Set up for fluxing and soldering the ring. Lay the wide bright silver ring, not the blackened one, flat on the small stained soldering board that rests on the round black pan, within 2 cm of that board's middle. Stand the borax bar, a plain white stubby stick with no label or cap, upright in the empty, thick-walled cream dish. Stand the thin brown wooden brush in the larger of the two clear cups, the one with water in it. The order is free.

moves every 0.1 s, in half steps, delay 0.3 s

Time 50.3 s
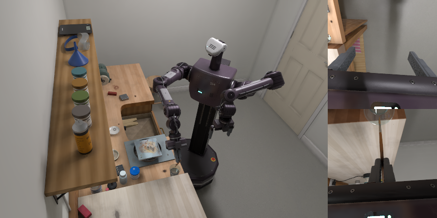C541 R540770446519577439595500530005e509719561 L601755485500600500597500524110e667672523

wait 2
R498500506
R496500507
R496500507
hold
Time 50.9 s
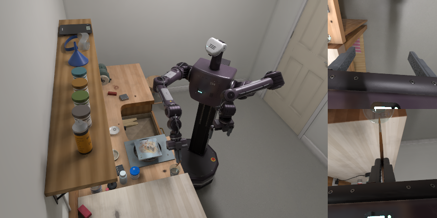C541 R540770445518577438596501529005e509719561 L601756485500600500597500524110e667672522

hold
R497518508
R498540511
R497552512499500497500
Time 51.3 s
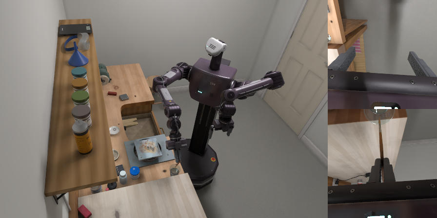C541 R539770446518577438596501529005e508719562 L601755485500600500597500524110e667672523

R497556512
R497554512
R500548512
R499538509
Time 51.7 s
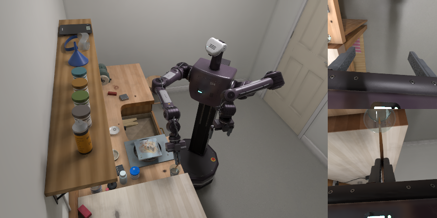C541 R539778447518577438596500529005e506723563 L601755485500600500597500524110e667672523

R500530507
R500520507
R500512507500500500531
R499504504
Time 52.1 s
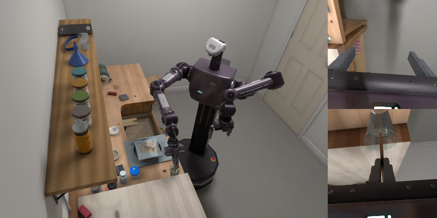C541 R538789448519576438596500529005e505729564 L601756485500600500597500524110e667672523

hold
hold
hold
hold
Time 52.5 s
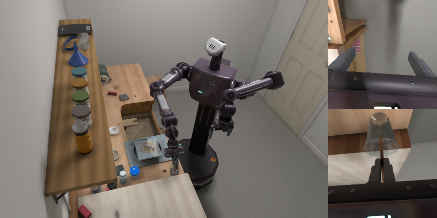C541 R538792449519577438596499529005e504731564 L601755485500600500597500524110e667672523

hold
hold
hold
hold
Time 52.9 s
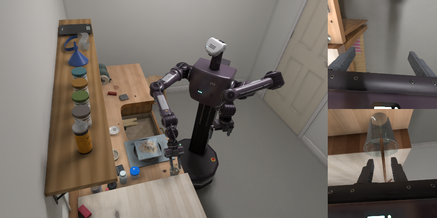C541 R538792449519577438596500529036e504731564 L601755485500600500597500524110e667672523

hold
hold
hold
hold
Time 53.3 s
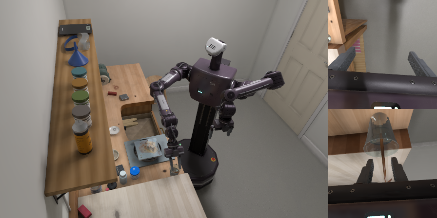C541 R538792449519577438596500529036e504731564 L601755485500600500597500524110e667672522

R496470517
R491438532e476468518 Le491500496
R487416542e471454526
R488412547e471456529
R489420543e479470522
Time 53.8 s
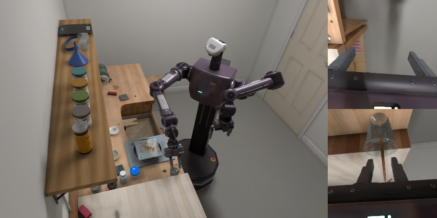C541 R538790450519577438596500529036e503730565 L601756485500600500597500524110e667672523

R491436532e485472519
R495466518e496486507
hold
R501498503
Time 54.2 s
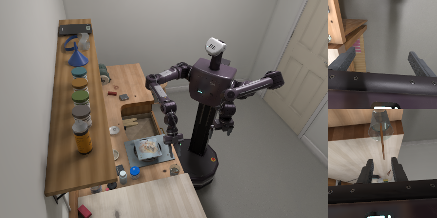C541 R536772459519576438596500528036e496721572 L601755486500600500597500524110e667672522

hold
hold
hold
hold
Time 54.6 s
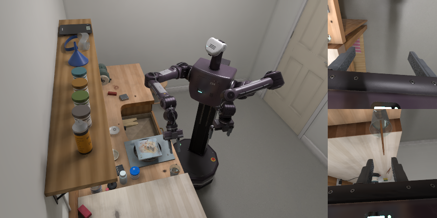C541 R535768461519576438596500529036e495719573 L601756485500600500597500524110e667672522

R501498503
hold
hold
hold
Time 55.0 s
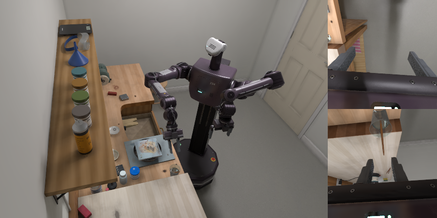C541 R535768461519576438596500529036e495719573 L601755485500600500597500524110e667672523

hold
hold
hold
hold
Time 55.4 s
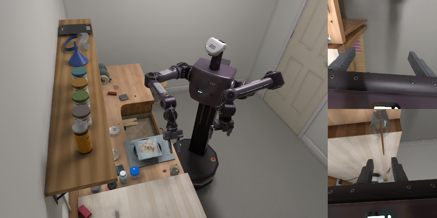C541 R535768461519577438596500529036e495719573 L601755485500600500597500524110e667672523

hold
hold
hold
hold
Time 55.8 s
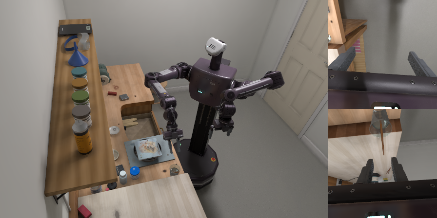C541 R535768461519577438596500529036e495719573 L601755485500600500597500524110e667672523

done
